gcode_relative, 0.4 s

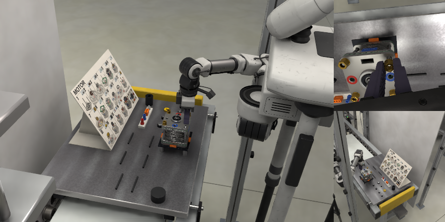R 493 -119 177, 0 0 -100, -21 98 0, 14. Base. Camera 281 991 965, 21 -80 -56, -96 -28 3

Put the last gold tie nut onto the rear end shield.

G91 G1 X0.7 Y0.3 Z-4.3 A-0.1 B0.0 C0.7 S0.0
